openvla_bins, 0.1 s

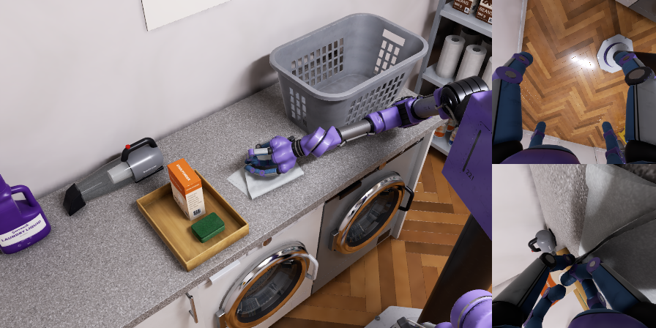R 14 1 1702, -86 28 43, 12 93 -36, 1, tips 0 -10 179, -19 0 147, 0 11 179, -34 0 132. L 398 446 961, 3 70 71, -23 -69 69, 195, tips 0 110 179, 110 0 179, 0 -110 179, -110 0 179. Camera 1266, -3 -70 -71

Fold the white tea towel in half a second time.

122 131 128 131 130 119 0 128 128 128 128 128 128 128 128 128 128 128 128 128 128 128 128 128 128 255 128 128 128 128 128 128 128 128 128 128 128 128
